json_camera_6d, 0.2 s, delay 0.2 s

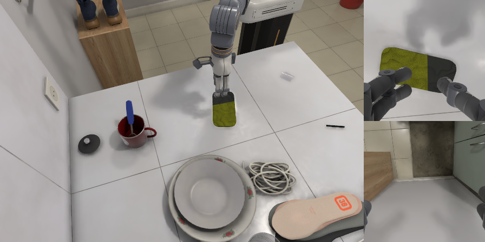R -333 -530 922, 6 57 82, 29 78 -56, 126, tips 0 -75 146, 12 74 147, -12 74 147. L 121 -113 787, 6 57 82, -12 -81 57, 31, tips 0 24 145, 12 -23 146, -12 -23 146. Camera 696, -6 -56 -82
{"right": {"position": [-0.333, -0.530, 0.922], "rotation": [0.956, -0.271, 0.115, 0.287, 0.778, -0.558], "gripper": 0.126, "thumb": [0.000, -0.075, 0.146], "index": [0.012, 0.074, 0.147], "middle": [-0.012, 0.074, 0.147]}, "left": {"position": [0.121, -0.113, 0.787], "rotation": [-0.991, 0.132, -0.019, -0.119, -0.810, 0.574], "gripper": 0.031, "thumb": [0.000, 0.024, 0.145], "index": [0.012, -0.023, 0.146], "middle": [-0.012, -0.023, 0.146]}}

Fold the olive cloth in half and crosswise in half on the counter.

{"right": {"position": [-0.333, -0.530, 0.922], "rotation": [0.956, -0.271, 0.115, 0.287, 0.779, -0.557], "gripper": 0.126, "thumb": [0.000, -0.075, 0.146], "index": [0.012, 0.074, 0.147], "middle": [-0.012, 0.074, 0.147]}, "left": {"position": [0.149, -0.066, 0.830], "rotation": [-0.997, 0.004, 0.075, 0.040, -0.825, 0.564], "gripper": 0.031, "thumb": [0.000, 0.025, 0.146], "index": [0.012, -0.024, 0.146], "middle": [-0.012, -0.024, 0.146]}}
